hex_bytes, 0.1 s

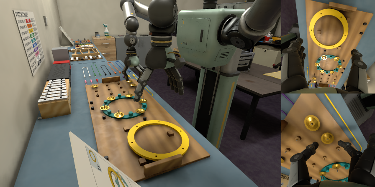R -50 359 960, 3 100 -2, 96 -3 -28, 54, tips 0 -36 145, 23 102 129, 0 35 147, -23 102 129. L 57 225 479, 0 100 0, -90 0 -43, 126, tips 0 76 145, 23 -74 147, 0 -74 147, -23 -74 147. Base. Camera 1239, 0 43 90, 100 0 0

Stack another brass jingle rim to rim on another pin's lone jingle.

7FE7FB86880080080092A800800800800800800800800800800800800804806804800800800000800800800800800800800800800800800800800800800
